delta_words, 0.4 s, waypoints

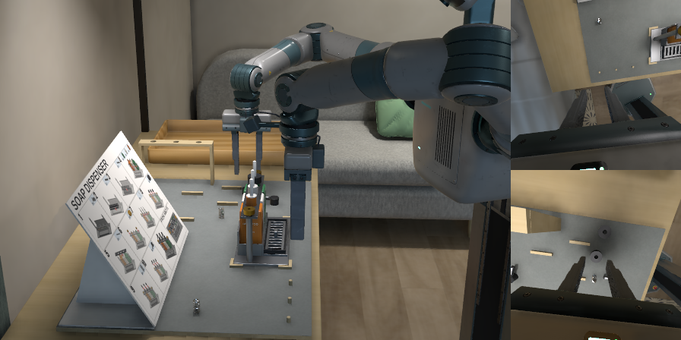R -27 738 1883, 0 100 0, 100 0 -7, 47. L 74 593 1222, 0 100 0, 8 0 100, 40. Base. Camera 1661, 0 37 93, 100 1 0

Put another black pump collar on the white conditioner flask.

R right 1 down 57 L right 0 B500500500
